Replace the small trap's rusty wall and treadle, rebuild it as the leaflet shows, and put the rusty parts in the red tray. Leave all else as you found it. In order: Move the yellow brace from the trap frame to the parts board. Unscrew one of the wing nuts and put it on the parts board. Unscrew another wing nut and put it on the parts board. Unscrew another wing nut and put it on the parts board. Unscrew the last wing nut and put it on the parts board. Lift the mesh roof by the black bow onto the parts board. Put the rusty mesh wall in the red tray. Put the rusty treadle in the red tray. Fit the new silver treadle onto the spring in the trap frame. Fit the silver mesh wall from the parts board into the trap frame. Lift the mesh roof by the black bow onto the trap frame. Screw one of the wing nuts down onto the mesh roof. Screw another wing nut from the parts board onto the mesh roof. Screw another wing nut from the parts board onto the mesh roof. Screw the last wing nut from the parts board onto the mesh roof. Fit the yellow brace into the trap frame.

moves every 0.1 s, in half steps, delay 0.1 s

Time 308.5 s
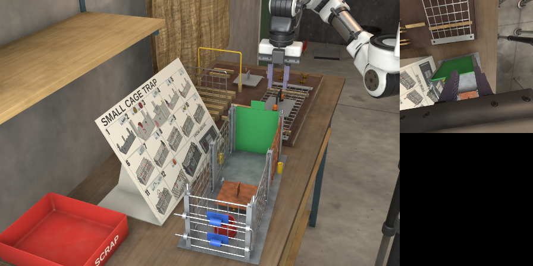C531 R552634527500600501595500469030e598590606

R485500399e401500436
R487500399e404502430
R487504401e403516426
R490510409
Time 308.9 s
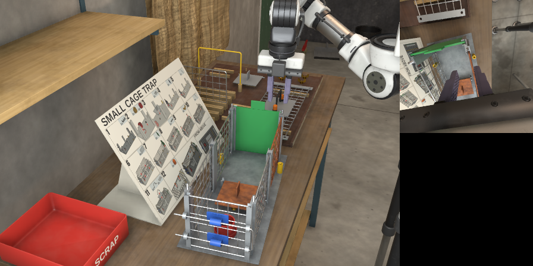C531 R549634506500600501595500469030e577590593

R494518422e443506440
R497526454
R500532482
R500522500
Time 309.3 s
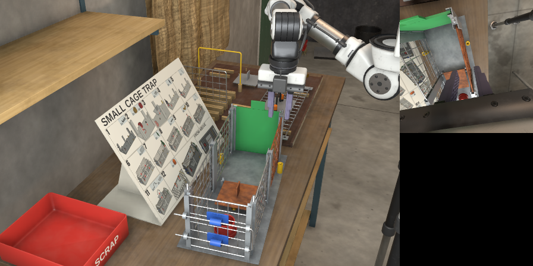C531 R547638493500600501595500469030e564591581

hold
R500500500
hold
R500502500500500500492
R498508500
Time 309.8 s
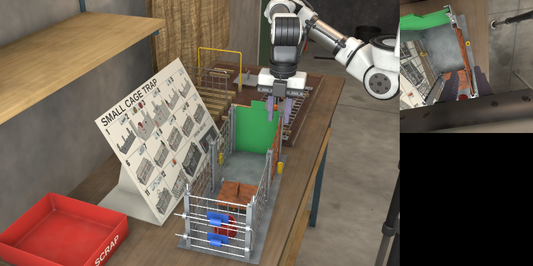C531 R547640493500600500595501469030e564592581

R498516498
R496528496
R496536498
R496538500
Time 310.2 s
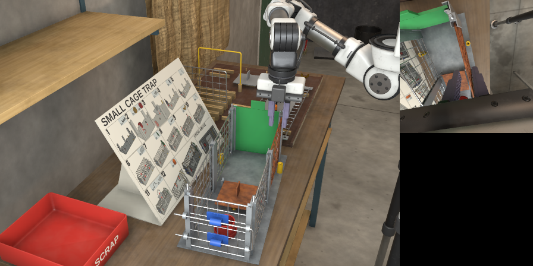C531 R547645493500600500595500469022e563594581

R498538498
R500538498
R500538500
R500536500
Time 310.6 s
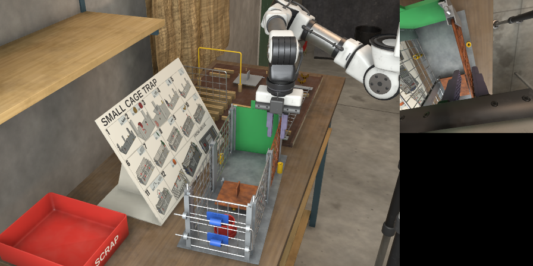C531 R546652493500600500595500469022e562597582

R500534498
R500526498
R500516498
R500508500
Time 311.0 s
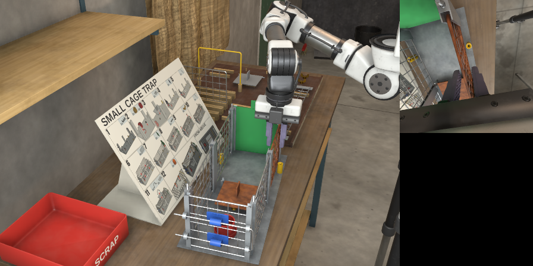C531 R546659492500600500595500469022e561599582

hold
hold
hold
R500500500500500500478
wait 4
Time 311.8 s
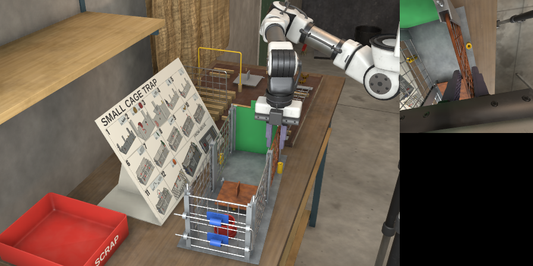C531 R546659492500600500595501469022e561600582

hold
hold
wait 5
R500496500
R500492500
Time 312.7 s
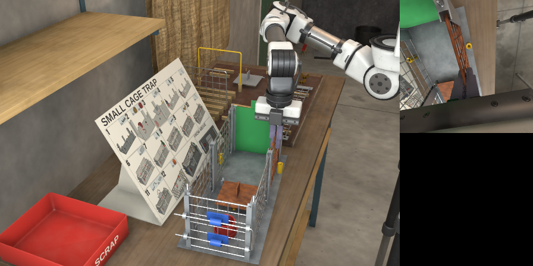C531 R546659492500600500595501469003e561600582

R500488500
R500488500
R500488500
R500486500
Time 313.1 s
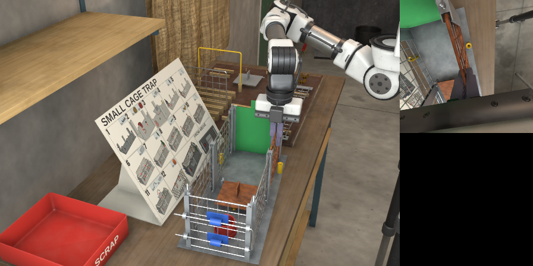C531 R546657492500600500595501469003e561599582

R500486500
R500488500
R500488500
R500486500
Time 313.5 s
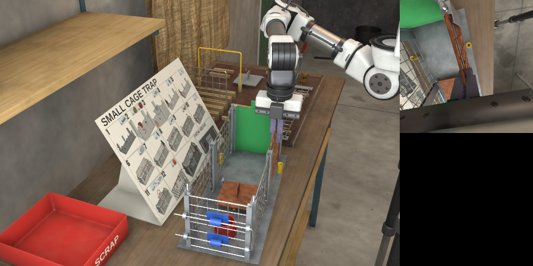C531 R546655492500600500595500469003e561598582

R500486498
R500488498
R500488500
R500486502
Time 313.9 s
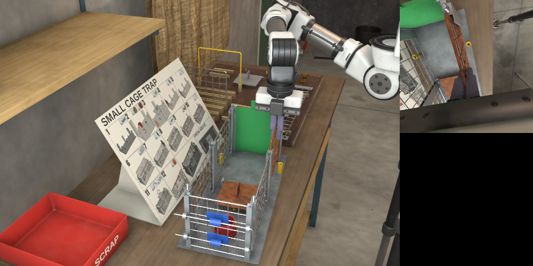C531 R546652492500600500595501469003e561597581

R500486502
R500486500
R500486500
R500486500
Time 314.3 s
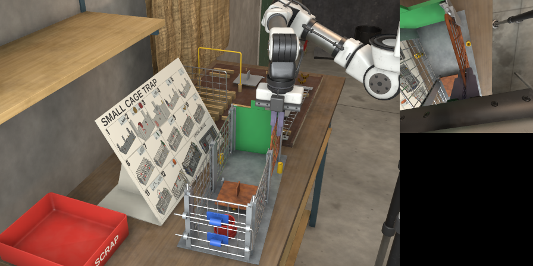C531 R546649492499600500595501469003e562596581

R498488500
R500488500
R500488498
R500486498
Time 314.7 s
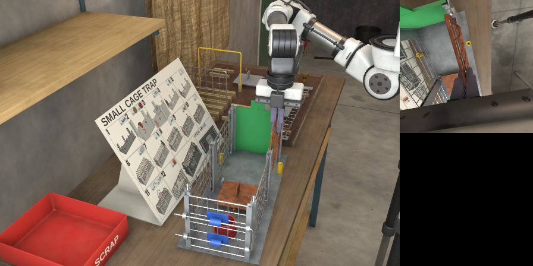C531 R546647492500600500595500469003e562595581

R500488500
R500488500
R500488500
R500486500
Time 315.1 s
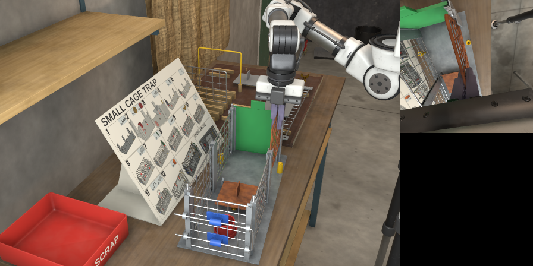C531 R546645492499600500595501469003e563594581

R500486500
R500486500
R500488500
R500488500
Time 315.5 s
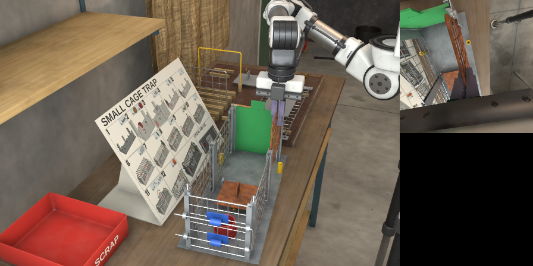C531 R546642492500600500595501469003e563593581

R500488500
R502488500
R502486500
R500486500
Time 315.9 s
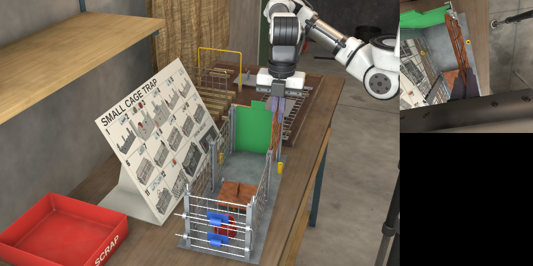C531 R546640492500600500595501469003e563592580

R500486500
R500488500
R500488498
R500488500
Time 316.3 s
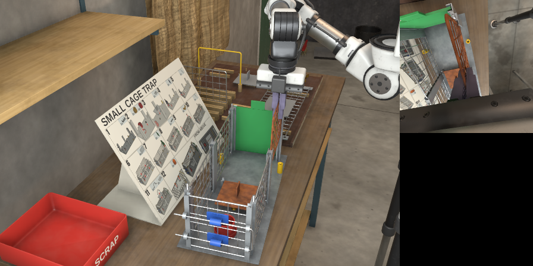C531 R546637492499600500595501469003e564591580

R500486500
R500488500
R500488500
R500488500
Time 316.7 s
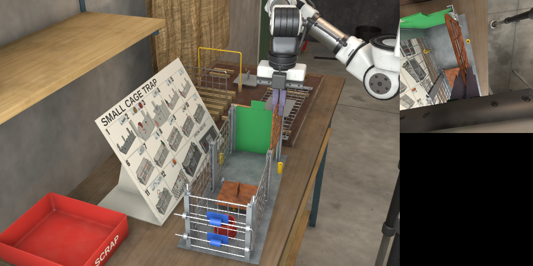C531 R546635492500600500595501469003e564589580

R500488500
R500488500
R500488500
R500486502
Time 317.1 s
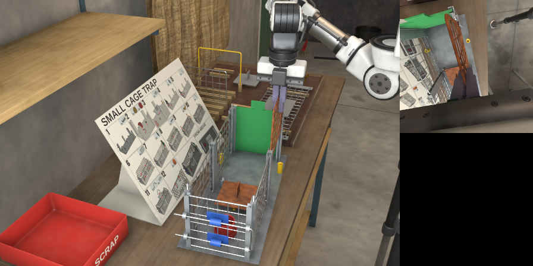C531 R546632492500600500595501469003e565589579

R500486502
R500486500
R500488498
R500488498
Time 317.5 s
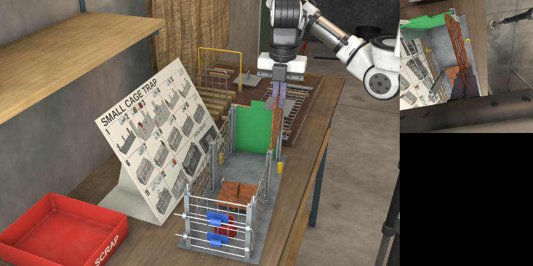C531 R546629492500600500595500469003e565588579

R500488498
R500486500
R500486500
R500486500
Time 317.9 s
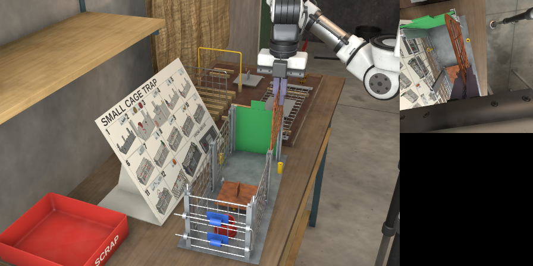C531 R546627492500600500595501469003e565586579

R500488500
R500488500
R500488502
R500486500
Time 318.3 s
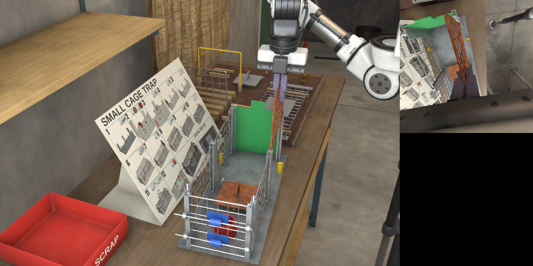C531 R546624492500600500595500469003e566586578

R500488500
R500488500
R500488500
R500486500
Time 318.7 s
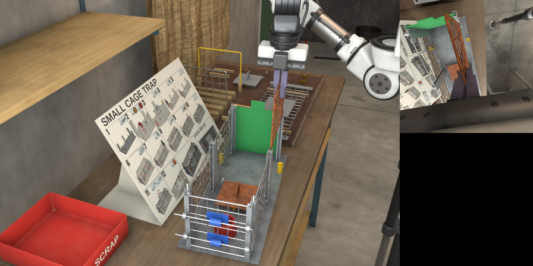C531 R546622492500600500595501469003e566585578

R500488500
R500492500
hold
hold
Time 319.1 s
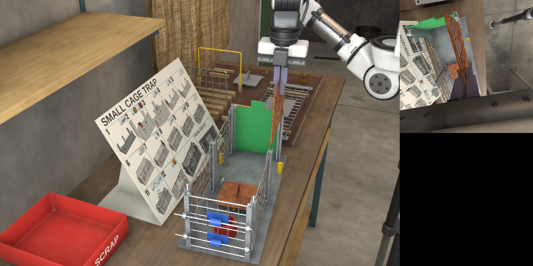C531 R546620492500600500595501469003e566584578

hold
R500488500
R502474500
R502456500
R502448500
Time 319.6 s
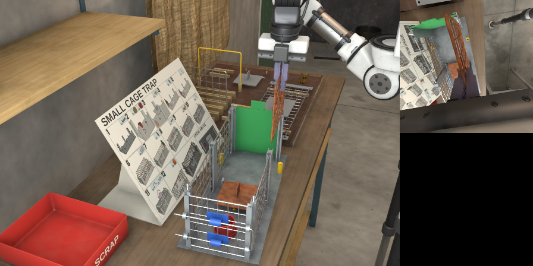C531 R547617492500600500595500469003e567583577

R500456500
R500472500
R500486500
hold
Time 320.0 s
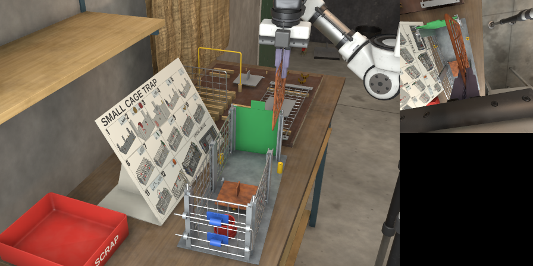C531 R547609492500600500595501469003e568579575

hold
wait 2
B500503500
B500507500
B501511500
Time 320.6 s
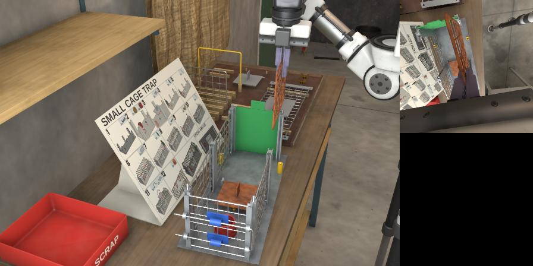C531 R547609492499600500595501469003e568579575

B501514500
B501517500
B501520500
B501523500
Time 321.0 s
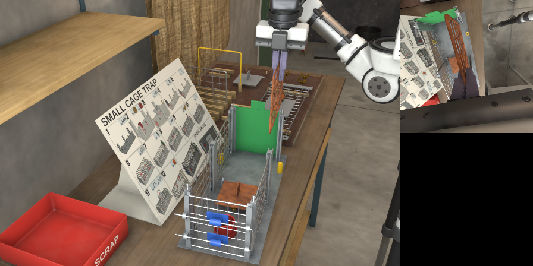C531 R544609486500600500595501469003e565579570

B501527500
B501530500
B502533501
B502535501
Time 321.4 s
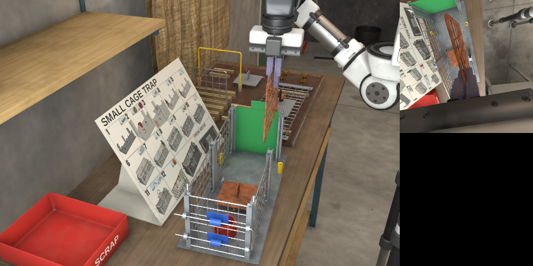C531 R539609476500600500595501469003e561579561

B502537500
B502539500
B502541500
B502543501
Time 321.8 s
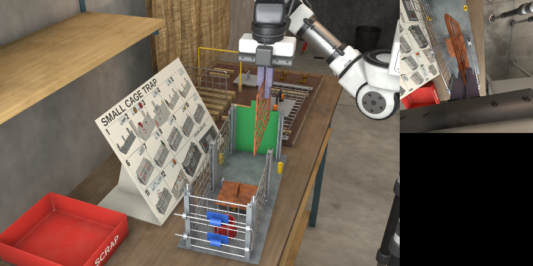C531 R532609462500600500595501469003e554579547

B502545500
B503546500
B503547500
B503547501
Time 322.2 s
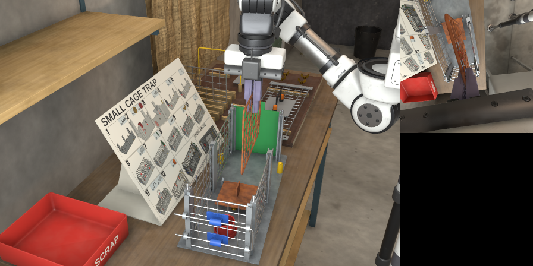C531 R523609446500600500595501469003e545579531

B502548501
B502548500
B502548500
B503547500
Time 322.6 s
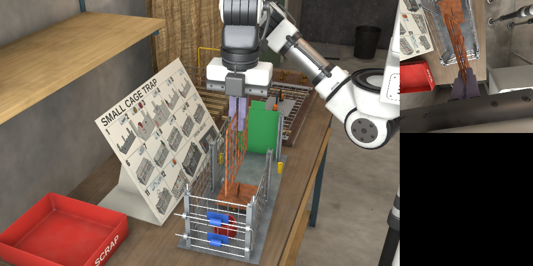C531 R514609428500600500595501469003e536579513

B503547501
B502546500
B502545500
B502543500
